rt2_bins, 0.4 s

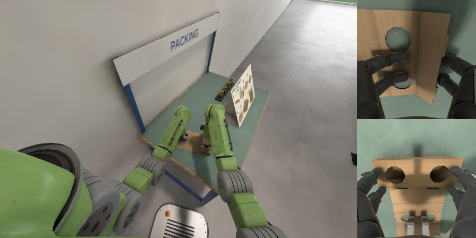R 537 -54 56, 0 -2 -100, -100 2 0, 112, tips 18 -64 147, 18 64 147, -18 64 146, -18 -66 146. L 540 141 1, 0 13 -99, 3 99 13, 28, tips 18 24 132, 18 -20 128, -18 -20 128, -18 24 132. Base. Head 14 50. Camera 102 19 747, 62 16 -77, 24 -97 0

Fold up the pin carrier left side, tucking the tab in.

0 128 128 128 128 128 128 30 128 128 127 128 128 128 128 128 128 128 129 129 128 118 131 152 126 128 195 128 128 127 128 126 129 128 127 129 128 127 127 128 128 128 128 128
